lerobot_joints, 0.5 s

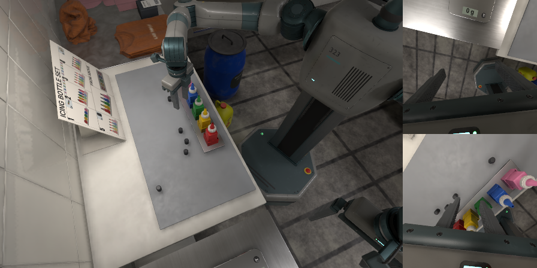R joints 60 66 -50 119 -94 106 125, 494 -400 156, -1 0 -100, -97 -23 1, 50. L joints 88 46 -63 110 -82 115 -114, 550 262 297, 0 0 -100, 0 -100 0, 128. Torso joints 711. Base. Camera 826 56 876, -35 -35 -87, -73 69 2
{"right_j1.pos": 60.2, "right_j2.pos": 66.0, "right_j3.pos": -50.5, "right_j4.pos": 119.1, "right_j5.pos": -94.4, "right_j6.pos": 106.1, "right_j7.pos": 125.5, "right_grip.pos": 39, "left_j1.pos": 88.3, "left_j2.pos": 45.5, "left_j3.pos": -62.6, "left_j4.pos": 109.6, "left_j5.pos": -82.0, "left_j6.pos": 115.0, "left_j7.pos": -114.4, "left_grip.pos": 100, "t1.pos": 710.8, "forward.pos": 0.0, "left.pos": 0.0, "turn_left.pos": 0.0}

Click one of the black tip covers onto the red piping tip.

{"right_j1.pos": 55.3, "right_j2.pos": 57.1, "right_j3.pos": -55.7, "right_j4.pos": 112.0, "right_j5.pos": -105.3, "right_j6.pos": 100.1, "right_j7.pos": 119.2, "right_grip.pos": 39, "left_j1.pos": 88.3, "left_j2.pos": 45.6, "left_j3.pos": -62.6, "left_j4.pos": 109.7, "left_j5.pos": -81.9, "left_j6.pos": 114.9, "left_j7.pos": -114.4, "left_grip.pos": 100, "t1.pos": 710.9, "forward.pos": 0.0, "left.pos": 0.0, "turn_left.pos": 0.0}
